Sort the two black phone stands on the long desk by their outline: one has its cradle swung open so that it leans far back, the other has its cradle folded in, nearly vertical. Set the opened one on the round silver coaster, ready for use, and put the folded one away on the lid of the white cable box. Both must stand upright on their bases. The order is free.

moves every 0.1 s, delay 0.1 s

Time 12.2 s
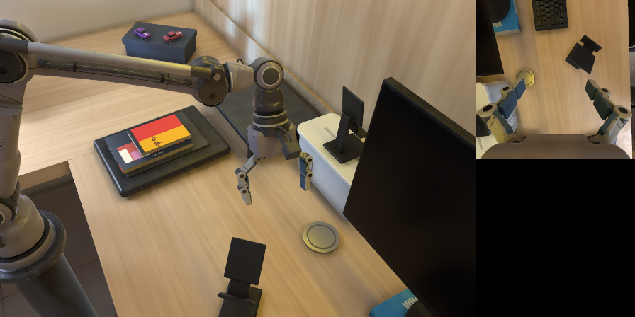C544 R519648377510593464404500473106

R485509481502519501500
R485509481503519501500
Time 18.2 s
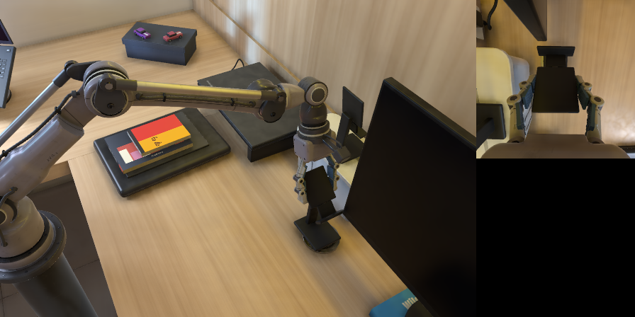C544 R546671402514595473411500454069

R503501497
R503500497
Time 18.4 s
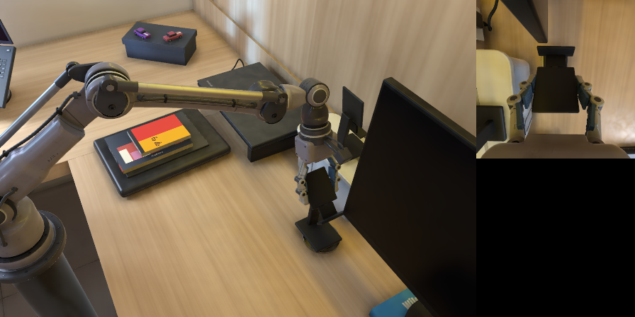C544 R547671401514595473411500454069

R503500497
R502502498
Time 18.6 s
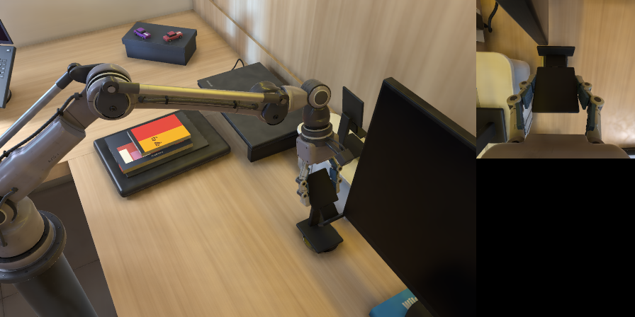C544 R548671401514595473411500454069

R501504499
R500504500
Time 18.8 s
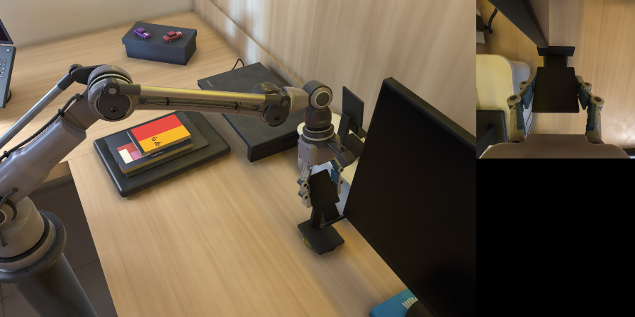C544 R548672400514595473411500454069

R500503500
R500499500
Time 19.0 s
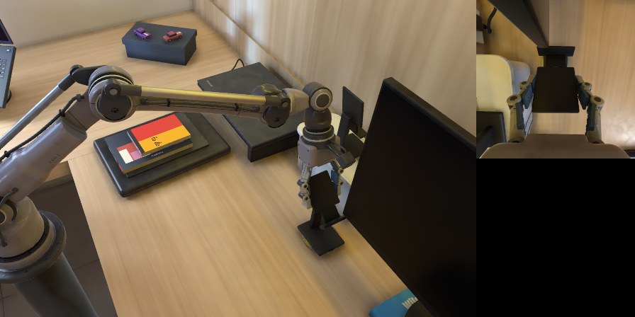C544 R549673400514595473411500454069

hold
hold
